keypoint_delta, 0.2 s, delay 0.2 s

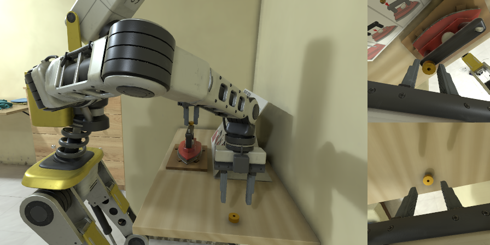R 130 302 474, -1 99 -11, 99 0 -10, 48. L 36 231 926, 0 100 0, -85 0 -52, 36. Base. Camera 363, 0 24 97, 100 -2 0

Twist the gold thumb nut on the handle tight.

L500500500543500473457500526 B500500500
